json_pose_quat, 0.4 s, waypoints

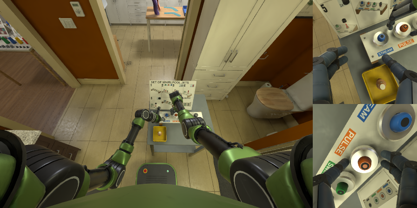R 575 -173 80, 4 5 -100, 73 68 6, 64, tips 0 -41 145, 12 40 146, -12 40 147. L 524 -9 167, 55 -18 -82, -45 -89 -11, 69, tips 0 44 146, 12 -43 147, -12 -43 147. Base. Camera 104 1 1005, 54 1 -84, 1 -100 0
{"right": {"position": [0.575, -0.173, 0.080], "rotation": [0.009, 0.397, 0.917, 0.030], "gripper": 0.064, "thumb": [0.000, -0.041, 0.145], "index": [0.012, 0.040, 0.146], "middle": [-0.012, 0.040, 0.147]}, "left": {"position": [0.524, -0.009, 0.167], "rotation": [0.021, 0.922, -0.238, 0.303], "gripper": 0.069, "thumb": [0.000, 0.044, 0.146], "index": [0.012, -0.043, 0.147], "middle": [-0.012, -0.043, 0.147]}, "base": [0.000, 0.000, 0.000]}

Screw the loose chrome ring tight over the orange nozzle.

{"right": {"rotation": [0.000, -0.049, 0.998, 0.028], "gripper": 0.057, "thumb": [0.000, -0.035, 0.145], "index": [0.012, 0.034, 0.146], "middle": [-0.012, 0.034, 0.147]}, "left": {"position": [0.523, -0.009, 0.168], "gripper": 0.070}}
